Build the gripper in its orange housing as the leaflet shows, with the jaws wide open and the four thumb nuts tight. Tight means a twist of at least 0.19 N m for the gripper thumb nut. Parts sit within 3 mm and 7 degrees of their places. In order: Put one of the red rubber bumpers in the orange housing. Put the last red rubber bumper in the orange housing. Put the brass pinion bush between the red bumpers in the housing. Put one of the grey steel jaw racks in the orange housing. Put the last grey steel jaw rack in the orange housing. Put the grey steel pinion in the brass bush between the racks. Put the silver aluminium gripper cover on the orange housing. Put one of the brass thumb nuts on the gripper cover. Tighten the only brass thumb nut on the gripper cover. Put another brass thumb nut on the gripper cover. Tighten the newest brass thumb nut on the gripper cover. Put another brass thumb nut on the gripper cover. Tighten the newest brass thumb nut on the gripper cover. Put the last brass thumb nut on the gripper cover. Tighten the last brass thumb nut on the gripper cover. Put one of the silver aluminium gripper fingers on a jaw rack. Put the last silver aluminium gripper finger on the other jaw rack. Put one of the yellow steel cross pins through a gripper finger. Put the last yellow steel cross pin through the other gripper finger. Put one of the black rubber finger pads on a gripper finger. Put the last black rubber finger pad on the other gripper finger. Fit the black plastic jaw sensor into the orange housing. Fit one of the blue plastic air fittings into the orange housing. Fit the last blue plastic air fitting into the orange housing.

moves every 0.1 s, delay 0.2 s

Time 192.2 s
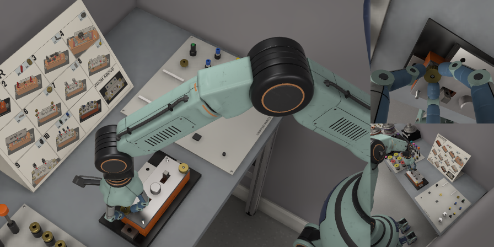C554 R468771385500600500556499583022t500481646i518508647m485511647e540661390

Ri501501500
Rt500499500i501502500m499500500
Rm498500500
Ri500501500
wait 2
R500492500500499500500t500497500i502501500m497502500
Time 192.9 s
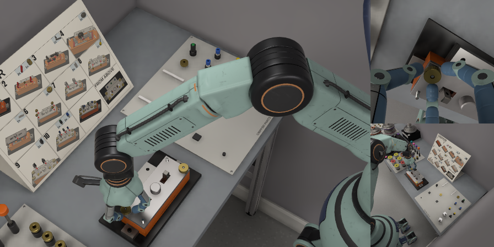C554 R468771385501600500556499583029t500478646i520511647m481511646e540661390

R501484503500497500500
R507479516500491500500
R514479531500485500500i501501500
R520484545500479500500
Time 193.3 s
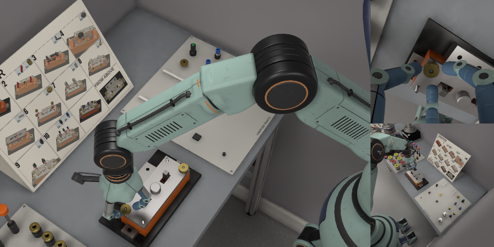C554 R469766388500600500551499586034t500475646i521512647m478513646e543657391

R525493553500475500500
R527499558500472499500
R526501557501471499500
R527501558501469499500
